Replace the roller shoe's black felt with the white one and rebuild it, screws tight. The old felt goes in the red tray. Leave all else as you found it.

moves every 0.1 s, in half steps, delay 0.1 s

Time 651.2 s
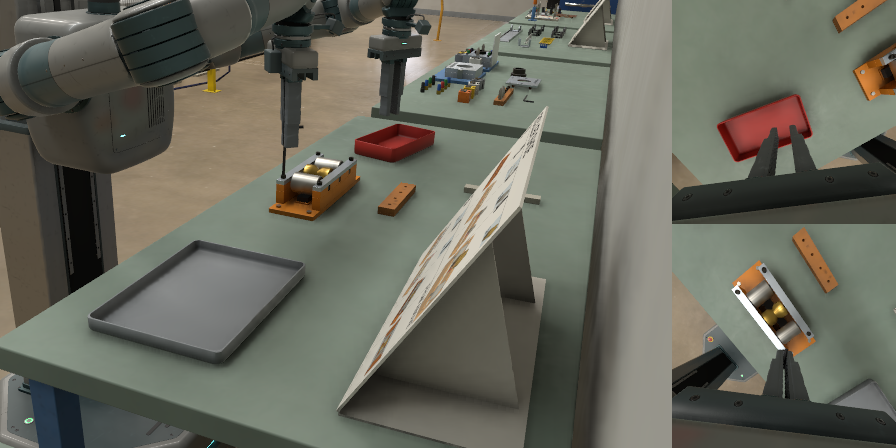C524 R483588541500600500541500409005e444533466 L534593629499600500427499431022e501546704

R498484498 L463504415500526498500
R498474488500502500500 L454504393500532500500e539484423
R500470474500508500500 L450506383500536500500
R503472444500518500500 L448506378500538500500
R508480412500528500500 L447508376498538500500
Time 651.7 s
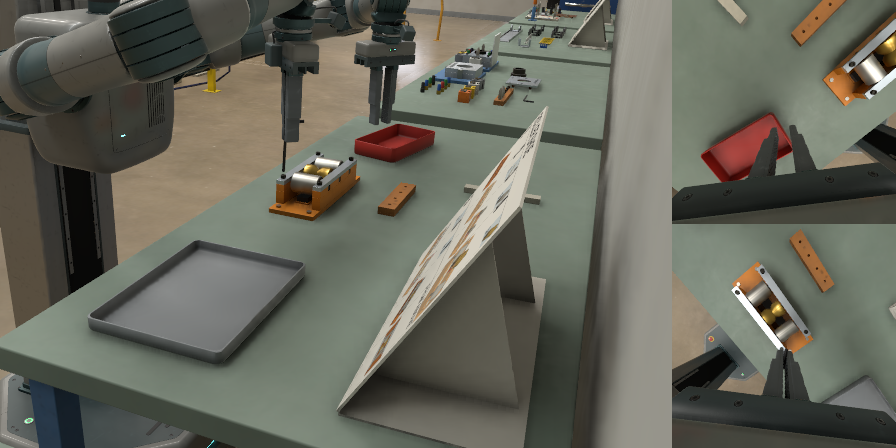C524 R483584539500600500539500408005e443531465 L527594610500600501415500447022e508544691

R511488382500538500500 L449508376498536500500
R511492366500544500500e431514436 L449508376498536500500e528492385
R512496358500546500500e429512440 L451508385500534500500
R513496356498546498500 L455508400500532500500
R514496359498546498500 L467506426498524500500
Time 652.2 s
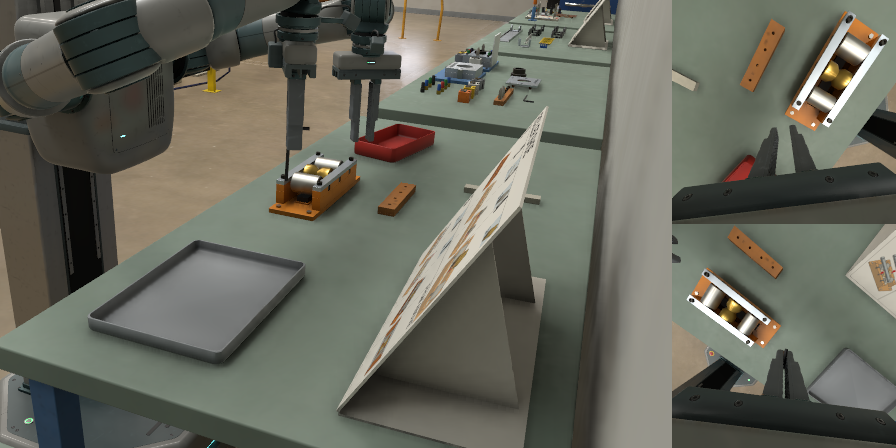C524 R486582511499600501508501400005e427533450 L515597580500600501403500476022e517542661

R514496360498546500500 L478506450498516500500
R514496360498546500500e450504470 L488504476
R514496359498546500500e453486478
R516494359498546500500e460486484
R516494359498548500500e472498487
